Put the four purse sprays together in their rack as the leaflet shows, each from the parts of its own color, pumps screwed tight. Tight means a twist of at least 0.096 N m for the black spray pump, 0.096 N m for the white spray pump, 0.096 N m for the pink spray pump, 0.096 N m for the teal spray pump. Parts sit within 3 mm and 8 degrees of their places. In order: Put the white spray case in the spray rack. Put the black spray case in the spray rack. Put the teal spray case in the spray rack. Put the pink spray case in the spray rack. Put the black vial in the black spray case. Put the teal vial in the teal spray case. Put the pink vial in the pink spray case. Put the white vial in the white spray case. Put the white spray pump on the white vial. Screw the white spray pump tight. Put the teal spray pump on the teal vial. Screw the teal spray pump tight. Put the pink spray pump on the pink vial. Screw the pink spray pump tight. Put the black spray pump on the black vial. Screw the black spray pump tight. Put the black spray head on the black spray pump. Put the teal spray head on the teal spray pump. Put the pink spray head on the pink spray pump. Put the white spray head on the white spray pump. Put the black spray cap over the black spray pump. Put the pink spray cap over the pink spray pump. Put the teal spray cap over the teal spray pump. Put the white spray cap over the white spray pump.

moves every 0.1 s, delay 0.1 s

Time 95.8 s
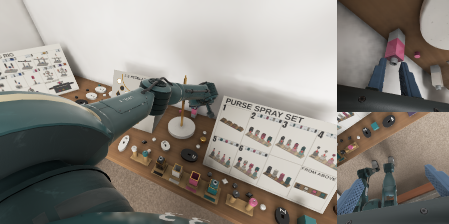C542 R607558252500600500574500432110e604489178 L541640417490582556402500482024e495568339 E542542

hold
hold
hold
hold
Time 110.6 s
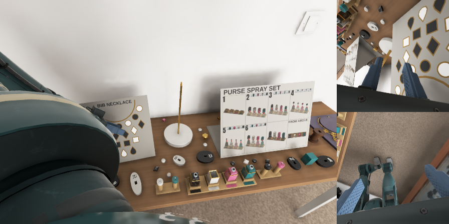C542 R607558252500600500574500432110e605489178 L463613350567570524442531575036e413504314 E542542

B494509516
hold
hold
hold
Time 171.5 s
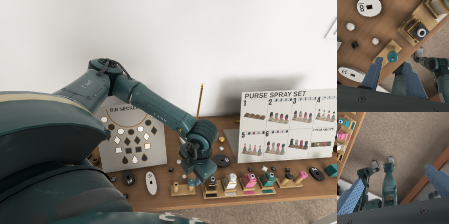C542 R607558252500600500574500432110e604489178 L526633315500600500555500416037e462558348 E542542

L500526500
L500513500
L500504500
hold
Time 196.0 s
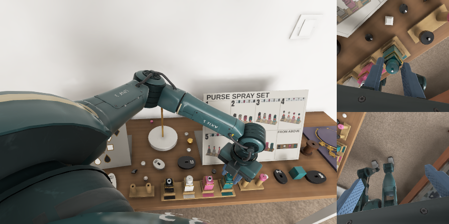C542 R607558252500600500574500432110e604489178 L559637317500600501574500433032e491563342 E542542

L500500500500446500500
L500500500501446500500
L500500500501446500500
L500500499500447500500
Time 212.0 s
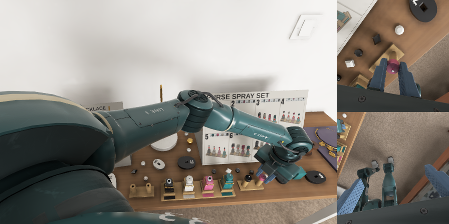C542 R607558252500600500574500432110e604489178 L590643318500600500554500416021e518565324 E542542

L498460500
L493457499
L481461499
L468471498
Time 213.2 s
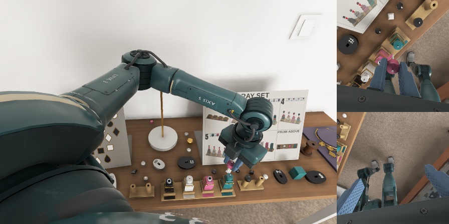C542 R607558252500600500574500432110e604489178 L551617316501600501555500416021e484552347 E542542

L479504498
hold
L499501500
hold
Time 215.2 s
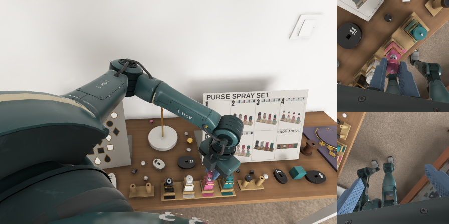C542 R607558252500600500574500432110e604489178 L541631316500600500555500416021e476558347 E542542

L500514500
L499507500
L500503500
hold
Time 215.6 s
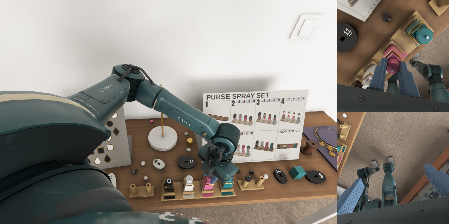C542 R607558252500600500574500432110e604489178 L541637316500600501555501416021e476561346 E542542

hold
L500503500500515500500
L500502500500529500500
L500502500499534500500
L500502500499533500500
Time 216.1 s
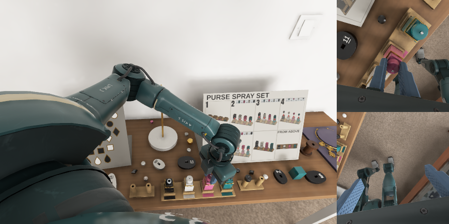C542 R607558252500600500574500432110e604489178 L541637316500600501536501407021e477560347 E542542

L500502500500521500500
L500502500500508500500
hold
hold
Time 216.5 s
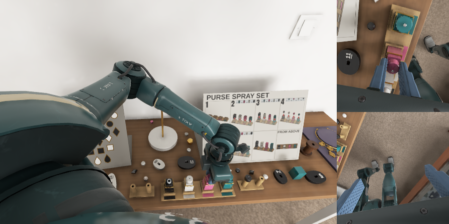C542 R607558252500600500574500432110e604489178 L541637316500600501506501400021e477559347 E542542

L500502500500500500514
L500502500500500500511
hold
hold
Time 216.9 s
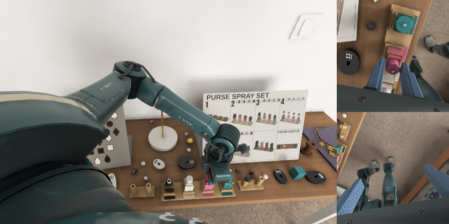C542 R607558252500600500574500432110e604489178 L541638316500600501505501400032e477559347 E542542

L500499500500496500500
L499499500500477500500
L499499499500457500500
L499499499500448500500
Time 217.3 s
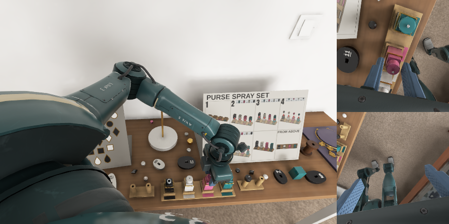C542 R607558252500600500574500432110e604489178 L541637316500600500529500404032e476561346 E542542

L500500500500447500500
L500500501501446500500
L500500500501446500500
L500500500501445500500
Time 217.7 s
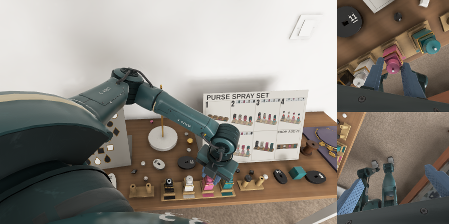C542 R607558252500600500574500432110e604489178 L541637316499600500584501445032e475564346 E542542

L500500500500446499500e497507498
L500500500500447499500
L500500500500446500500
L500500500500446500500
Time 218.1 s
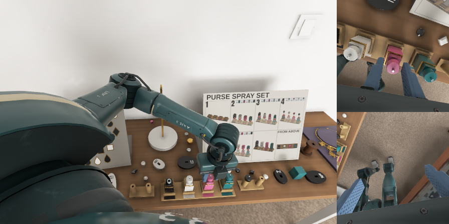C542 R607558252500600500574500432110e604489178 L541637316500600500597500524032e473567345 E542542

L501500500501446500500
L500500499501446500500
L500500499500446500500
L500500500500446500500
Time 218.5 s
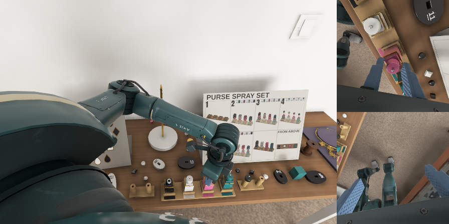C542 R607558252500600500574500432110e604489178 L541637315500600500549500587032e472572343 E542542

L500501501501447500500
L500501500501446500500
L500500500500446500500e498508496
L501500499500447500500
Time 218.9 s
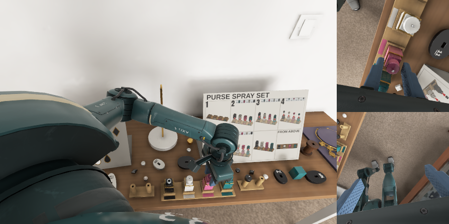C542 R607558252500600500574500432110e604489178 L541637316500600500461500592032e470578341 E542542

L500500500501446500500
L500500500501446500500
L500500500500447500500
L501500500500446500500
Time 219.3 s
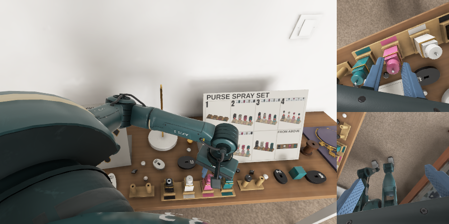C542 R607558252500600500574500432110e604489178 L541637316500600500410500544032e469581339 E542542

L500500500500449500500
L500500500501465500500
L500500499500482500500
L500500500500494500500
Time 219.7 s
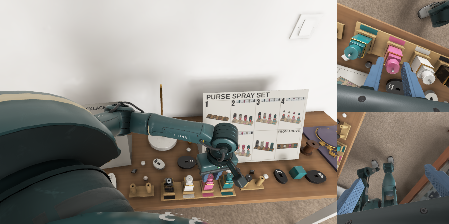C542 R607558252500600500574500432110e604489178 L541637316500600500403500476032e469586335 E542542

L500501500500499500500
hold
L500500500500500500468
hold
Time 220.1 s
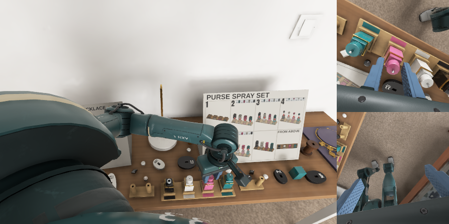C542 R607558252500600500574500432110e604489178 L541637316500600500404500470032e468587335 E542542

hold
hold
L500500500500504500500
L500500500500523500500
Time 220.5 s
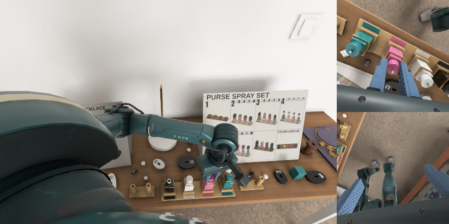C542 R607558252500600500574500432110e604489178 L541637316500600500404500471021e468587335 E542542

L500500500500543500500
L500500500500552500500
L500501500500554500500
L500501500499554500500
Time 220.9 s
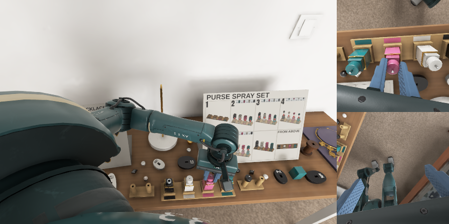C542 R607558252500600500574500432110e604489178 L541637316500600500410500543021e469582338 E542542

L500500500499554500500
L500501500500554500500
L500501500500554500500
L501500500499554500500
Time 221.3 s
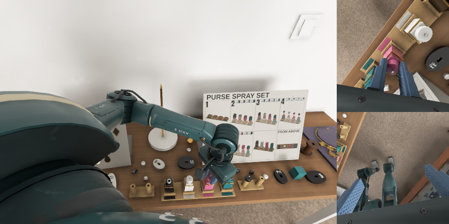C542 R607558252500600500574500432110e604489178 L541637316500600500469500595021e471577341 E542542

L501501500499554500500
L500501500499554499500
L500501500499554499500
L500501500499554500500
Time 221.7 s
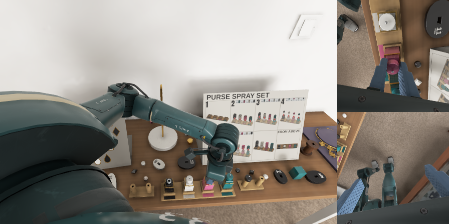C542 R607558252500600500574500432110e604489178 L541637316500600500539500592021e472573343 E542542

L501501499500554500500e505487505
L500501499500554500500
L500501499499554500500
L500501500499554500500
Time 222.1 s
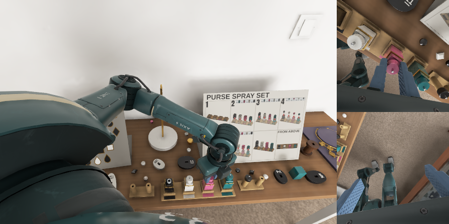C542 R607558252500600500574500432110e604489178 L541637316500600501594500534021e474568345 E542542

L500501500499554500500
L500501500499554500500
L500501499500554501500
L500501499500554500500
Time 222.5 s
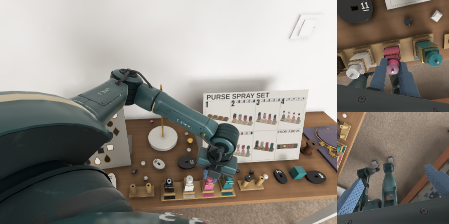C542 R607558252500600500574500432110e604489178 L541637316500600500589500455021e475564346 E542542

L500501500499554500500
L500501500499554501500
L500501500500553500500
L499501500500554500500
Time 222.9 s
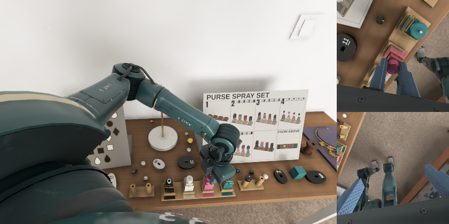C542 R607558252500600500574500432110e604489178 L541637316500600500529500404021e477560347 E542542

L499500500500551500500
L500500500500531501500
L500501500500511501500
hold
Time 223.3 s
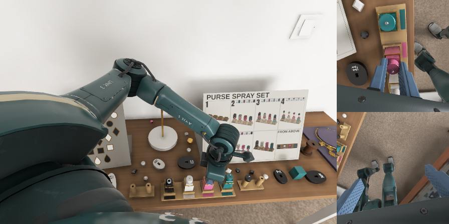C542 R607558252500600500574500432110e604489178 L541637316500600501471501404021e478557347 E542542

hold
L500500500500500500515
L500500500500500500511
hold
hold
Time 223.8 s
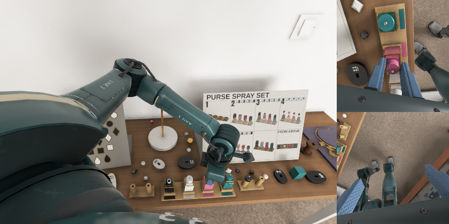C542 R607558252500600500574500432110e604489178 L541637316500600501471501404031e478557347 E542542

L500500500500496500500
L500500500500477500500
L500500500500457500500
L500500500500448500500
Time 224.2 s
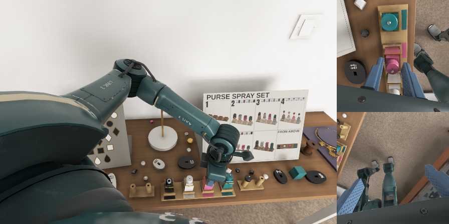C542 R607558252500600500574500432110e604489178 L541637316500600500485500401032e478558347 E542542

L500500500500446500500e497506499
L500500500501446500500
L500500500501447500500
L500500500500446499500
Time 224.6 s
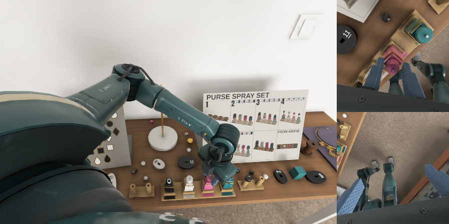C542 R607558252500600500574500432110e604489178 L541637316499600500560501420032e476561346 E542542

L500500500500446499500
L500500500500446500500
L500500500500446500500
L500500500501446500500
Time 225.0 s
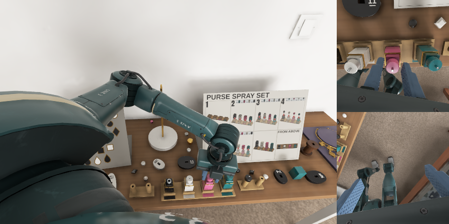C542 R607558252500600500574500432110e604489178 L541637316500600500599500489032e474566345 E542542

L500500500501446500500
L500500499500447500500
L500500500500446500500e497508497
L500500500500446500500
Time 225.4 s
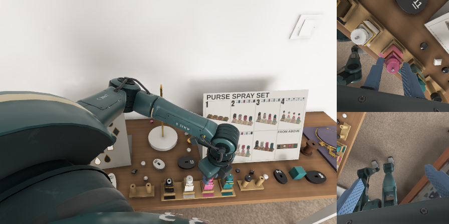C542 R607558252500600500574500432110e604489178 L541637316500600500577501564032e473570344 E542542

L500500500501446500500
L500500500501447500500
L501500499500446500500
L501501499500446500500
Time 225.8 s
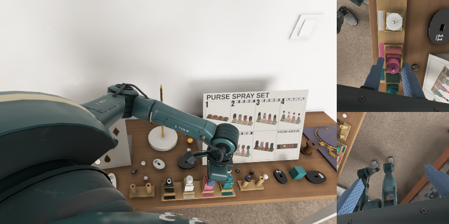C542 R607558252500600500574500432110e604489178 L541637316500600500505500600032e471574342 E542542

L500500500501446500500
L500500500501446500500
L500500500501446500500e498509495
L500500500500446500500
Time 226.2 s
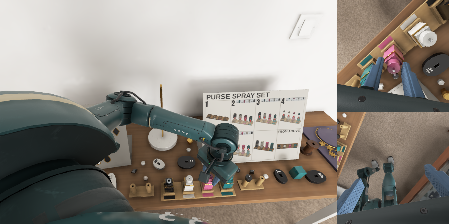C542 R607558252500600500574500432110e604489178 L541637316500600500431500572032e470580340 E542542

L500500500500450500500
L501500500500465500500
L500500500501483500500
L500500500501494500500
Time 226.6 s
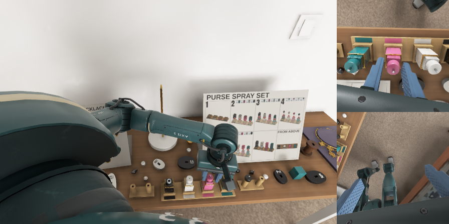C542 R607558252500600500574500432110e604489178 L541637316500600500400500508032e469584337 E542542

L500500500500498500500
hold
L500501500500500500468
hold
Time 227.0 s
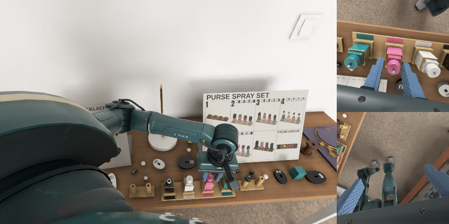C542 R607558252500600500574500432110e604489178 L541637316500600500400500505032e469584337 E542542

hold
hold
L500500500500504500500
L500500500500522500500
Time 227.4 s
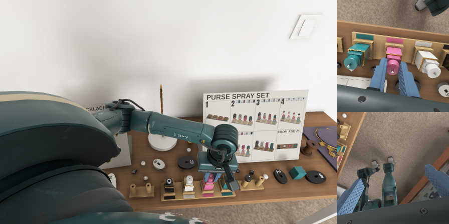C542 R607558252500600500574500432110e604489178 L541638316500600500400500506021e469584337 E542542

L500500500499540500500
L500500500499548500500
L500500500500550500500
L500500500500550500500
